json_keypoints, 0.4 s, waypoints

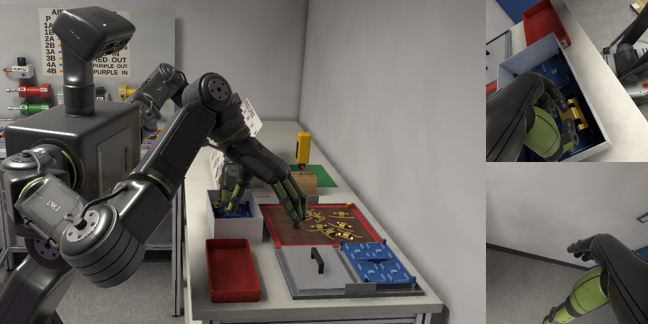R 461 -169 363, 0 0 -100, 100 0 0, 96, tips 15 -12 123, 21 106 124, 4 106 125, -13 107 122, -28 104 102. L 196 524 48, -22 -3 -98, -39 92 6, 3, tips 18 -33 106, 18 -59 107, 6 -43 68, -10 -41 61, -21 -40 55. Base. Camera 612 -1026 754, -21 92 -33, 97 24 5
{"right": {"points": [461.6, -169.3, 483.2, 403.4, -169.4, 363.3, 519.4, -169.4, 363.1], "thumb": [15.0, -12.0, 123.1], "index": [21.1, 105.6, 124.2], "middle": [4.0, 106.2, 125.3], "ring": [-12.5, 106.7, 121.6], "little": [-28.1, 104.4, 102.2]}, "left": {"points": [221.6, 527.4, 164.9, 191.2, 535.0, 48.5, 200.3, 513.5, 47.0], "thumb": [17.6, -32.6, 106.3], "index": [18.3, -58.5, 107.3], "middle": [6.3, -43.5, 68.4], "ring": [-9.7, -40.9, 60.9], "little": [-21.3, -40.0, 55.2]}, "base": [0.0, 0.0, 0.000]}

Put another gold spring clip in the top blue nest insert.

{"right": {"points": [461.5, -169.4, 483.2, 403.3, -169.5, 363.3, 519.3, -169.5, 363.1], "thumb": [14.9, -11.9, 123.1]}, "left": {"points": [224.5, 529.4, 152.3, 195.1, 536.9, 35.7, 203.0, 517.0, 34.4], "thumb": [17.6, -33.4, 105.6], "index": [18.5, -56.6, 106.4], "middle": [6.2, -43.5, 68.9], "ring": [-9.8, -41.1, 61.5], "little": [-20.4, -40.0, 56.0]}, "base": [-0.1, 0.1, 0.000]}
